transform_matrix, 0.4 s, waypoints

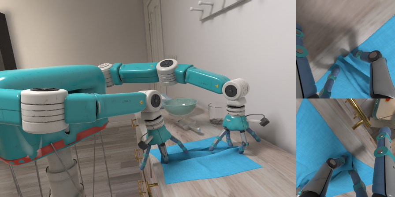R 450 131 875, 13 15 -98, -75 66 0, 0, tips 0 -6 125, 84 0 118, 0 7 125, -75 0 122. L 631 321 873, -1 1 -100, 75 -66 -1, 41, tips 0 28 123, 95 0 109, 0 -26 123, -95 0 109. Camera 788 -381 1215, -59 78 -20, 80 59 -9
right matrix: -0.652 -0.747 0.133 0.450 -0.732 0.665 0.150 0.131 -0.200 0.000 -0.980 0.875; gripper: 0.000; thumb: 0.000 -0.006 0.125; index: 0.084 0.000 0.118; middle: 0.000 0.007 0.125; ring: -0.075 0.000 0.122
left matrix: 0.664 0.747 -0.006 0.631 0.747 -0.664 0.006 0.321 0.000 -0.008 -1.000 0.873; gripper: 0.041; thumb: 0.000 0.028 0.123; index: 0.095 0.000 0.109; middle: 0.000 -0.026 0.123; ring: -0.095 0.000 0.109

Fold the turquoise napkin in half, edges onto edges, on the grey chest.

right matrix: -0.652 -0.747 0.131 0.450 -0.732 0.665 0.149 0.131 -0.198 0.001 -0.980 0.871; thumb: 0.000 0.014 0.113; middle: 0.000 -0.018 0.108; ring: -0.075 0.000 0.121
left matrix: 0.666 0.746 -0.003 0.631 0.746 -0.666 0.008 0.321 0.003 -0.008 -1.000 0.885; gripper: 0.046; thumb: 0.000 0.029 0.123; index: 0.096 0.000 0.108; middle: 0.000 -0.029 0.124; ring: -0.096 0.000 0.109
